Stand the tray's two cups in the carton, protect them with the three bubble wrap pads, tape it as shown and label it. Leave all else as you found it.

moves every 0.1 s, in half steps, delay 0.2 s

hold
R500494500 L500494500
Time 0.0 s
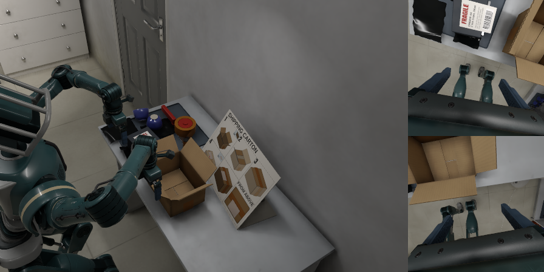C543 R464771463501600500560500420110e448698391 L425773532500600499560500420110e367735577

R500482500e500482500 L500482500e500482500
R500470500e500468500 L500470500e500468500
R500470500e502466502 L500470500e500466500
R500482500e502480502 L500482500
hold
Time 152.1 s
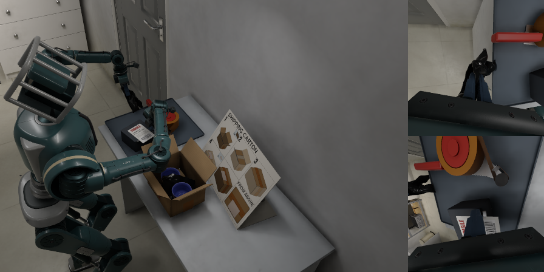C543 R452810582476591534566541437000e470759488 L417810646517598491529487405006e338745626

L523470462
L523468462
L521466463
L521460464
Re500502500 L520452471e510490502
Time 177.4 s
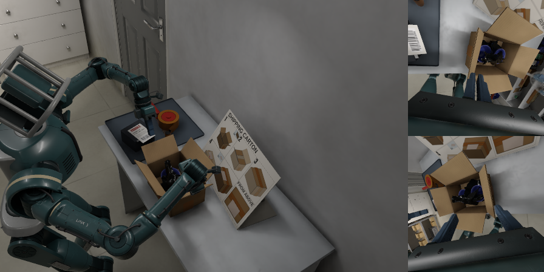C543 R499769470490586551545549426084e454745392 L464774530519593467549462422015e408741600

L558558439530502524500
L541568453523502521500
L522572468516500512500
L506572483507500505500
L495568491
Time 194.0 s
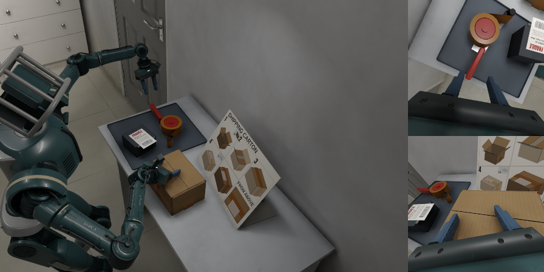C543 R481797513549548572583500444080e451767397 L450792632520593470421498439051e373746615

hold
hold
hold
L505528493480502491495
L508554485463502479500
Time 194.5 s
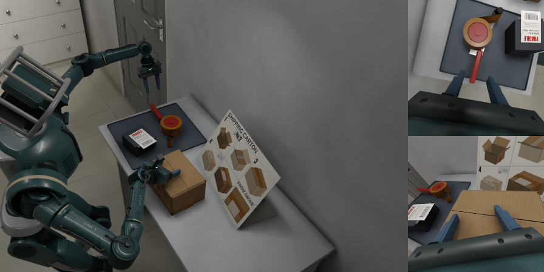C543 R481797513549548572583500444080e451767397 L452791632519593469415500447051e375746615

L510566484458502476500
L510560484458502474500
L510558484460504476500
L510556486463504479500
L513552482469502482500
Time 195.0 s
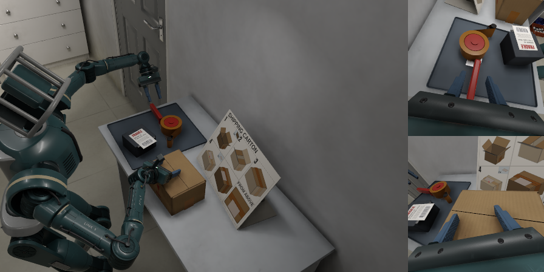C543 R481797513549548572583500444080e451767397 L454806628535570438413499450046e380756612

L515548476478500487500e560538467
L514544472489500494500
L518538469496500499500
L520536469
L520534469500500500460
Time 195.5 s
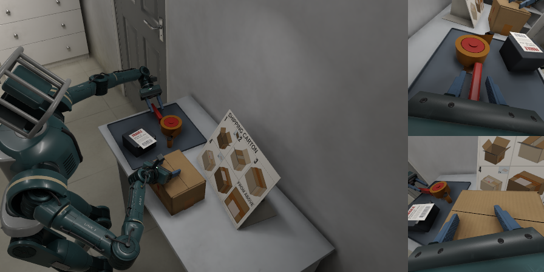C543 R481797513549548572583500444080e452767397 L457818621541554426413499451046e391766606

L515524476500500500460
L507510491500500500460
L502502500500500500466
hold
hold
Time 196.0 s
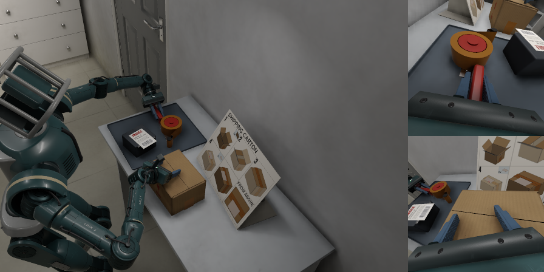C543 R481797513549548572583500444080e452767397 L460823616540553426412499452022e391769605

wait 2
L502468502
L504434501500496500500
L502408500500494498500
L502402498498494498500
L504392497497494496500
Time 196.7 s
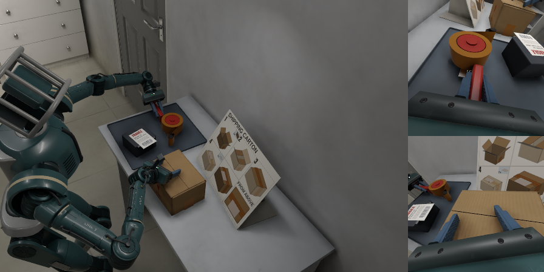C543 R481797513549548572583500444080e452767397 L461815616541555427413499450022e382763610

L507386493497494496500e462454518
L506386485501496494500e462454516
L504390475506498489500
L503400455517504479500
L502410435526510472500
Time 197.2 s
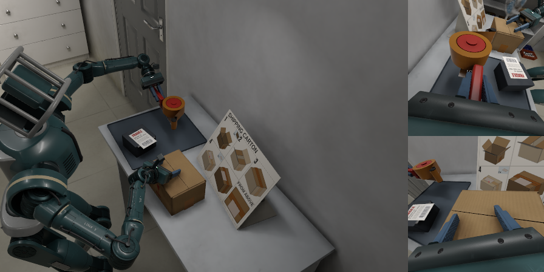C543 R481797513549548572583500444080e452767397 L462786614546556431416502446022e371752615

L500426421533514467500
L498438417537514464500
L497446415539516462500
L497450415537516462500
L499452415537516462500
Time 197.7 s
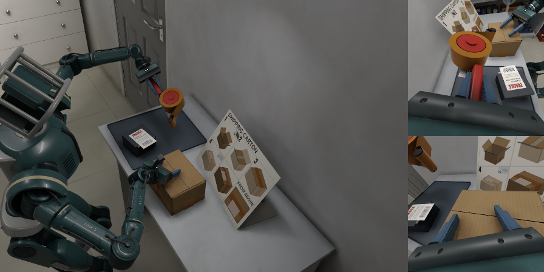C543 R481797513549548572583500444080e452767397 L462767596556562445417539460022e358745616

L500452417537516462500
L500450417539516464500
L499450415539516464500
L499450415537516464500
L501450415537516464500
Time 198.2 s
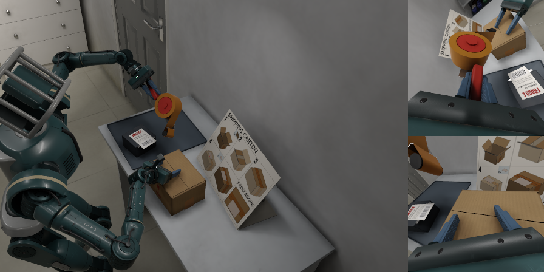C543 R481797513549548572583500444080e452767397 L462754573569560460433573493022e356743616

L505450410539516464500e551496500
L510450407540516468500e574494497
Re500502502 L522452404539516476500e607490486
L536458404536514484500
L550466405530510496500
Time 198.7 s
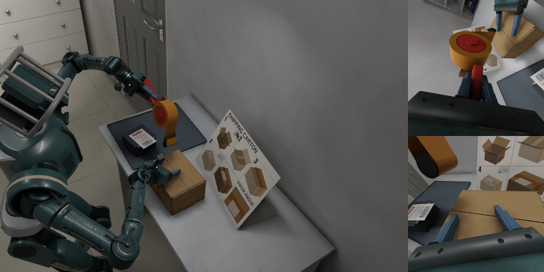C543 R481797513549548572583500444080e452767397 L463741550581551470458585532022e375742615

L561474410527506504500
L570478413524502511500
L570480415522502513500
L570482417522502513500
L571482419522500515500e577444395
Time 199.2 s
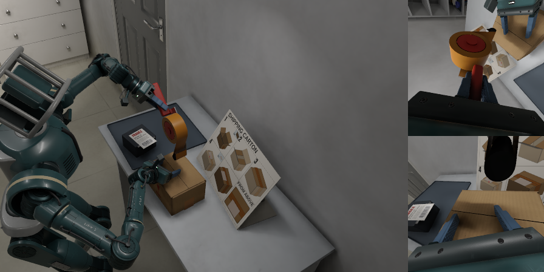C543 R481797513549548572583500444080e452767397 L479734526577561482459570558022e412731595

L567484423520500515500e561446392
L560484430518502511500e545458398
L540490456511500506500e526476431
L519494479502500502500
L506498497
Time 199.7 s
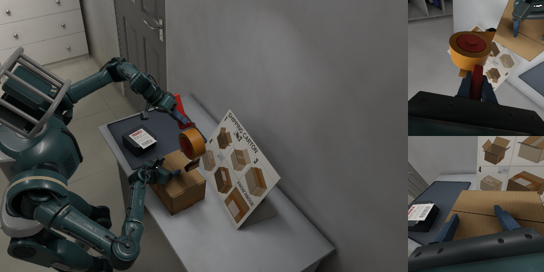C543 R481797513549548572583500444080e452767397 L496730506568573495451550571022e427718568

L502498502498500500500
hold
hold
R500508500
R503508504 B499499500
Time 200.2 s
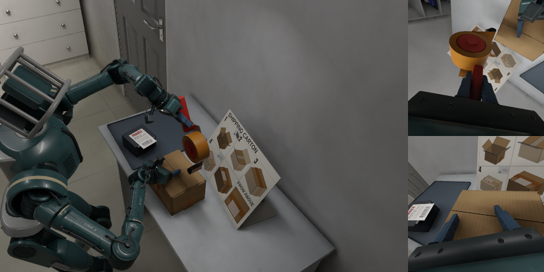C543 R481797513549548572583500444080e452767397 L497730504567574496450549571022e428718567

R505508509 L500498500497500496500 B497496500
R508508515 B495493500
R509508519 B493490500
R509508521 B492490500
R509508517 B493491500
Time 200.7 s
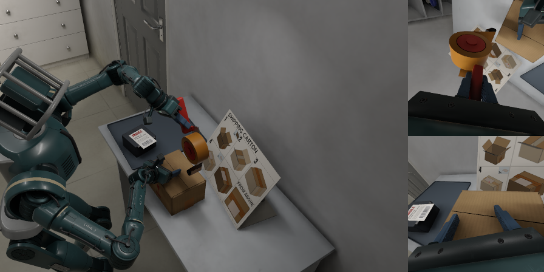C543 R481797513549548573583500444080e452767398 L496730501568574496450550571022e426718564

R508508515 B495493500
R505508509 B497496500
hold
hold
hold
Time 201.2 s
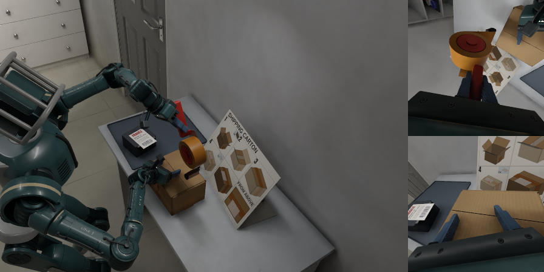C543 R481797513549548572583500444080e451768397 L494730498568574496450550571022e425718561

hold
hold
R500506500500500500500 L518524469509500509500
R500510500 L537550438523500517500
L545564420527502520500
L542562427525502518500
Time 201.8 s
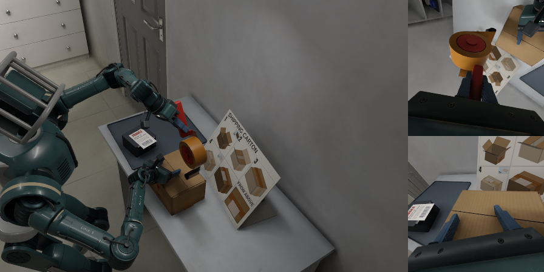C543 R481797513549547573583500444080e451768397 L497733494564577500448543573022e428718551

L529564449518502513500
L517566467513500508500
L510568486507500503500
L503566495
L500560500502500502500
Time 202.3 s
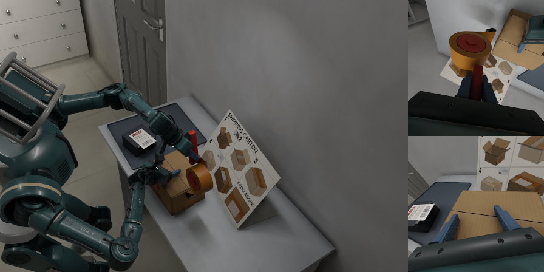C543 R481797513549547573583500444080e451768397 L505751480553583515444521580022e432723529

L498552500505500505500
L496538503509500507500
L495524507509500507500
L492510511e500496502
L490498516502500500500e500490516
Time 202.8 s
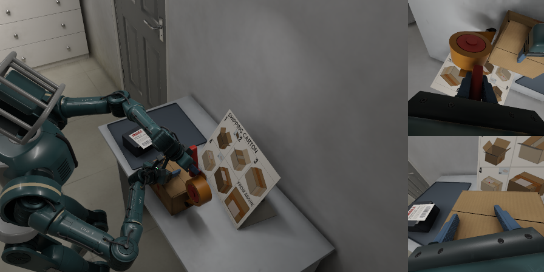C543 R481797513549547573583500444080e451768397 L505765480550585520443514581022e433729528

L494480513
L497468509
L497462505505500503500
L497460505
L497460505
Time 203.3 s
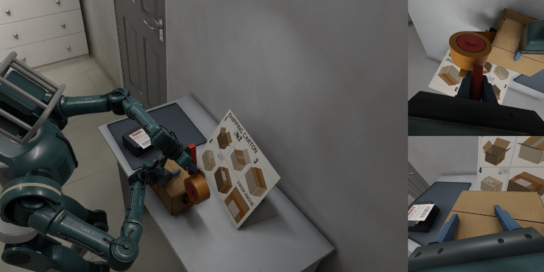C543 R481797513549547573583500444080e451769397 L504762482550584519443515581022e432726531

L499460504
L499458504
L497460507
L492472511502500502500
L490484514498500498500
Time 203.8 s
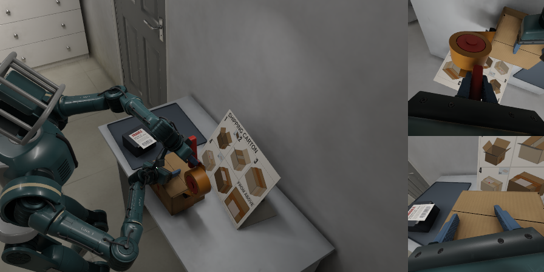C543 R481797513549547573583500444080e451769397 L504751482549585520443514581022e431721528

L489494520495500497500
L487500520495500497500
L487504518495500497500
L487504520495500497500
L485504522495500497500
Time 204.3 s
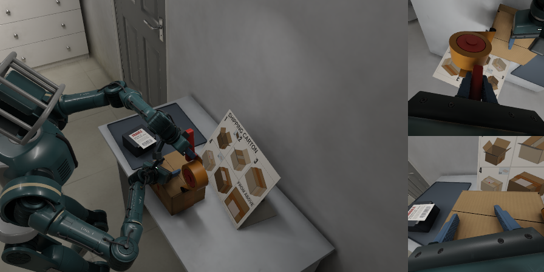C543 R481797513549547573583500444080e451769397 L500749487550584519444516581022e431721537

L485504524496500499500e496498539
L491504518
hold
hold
hold
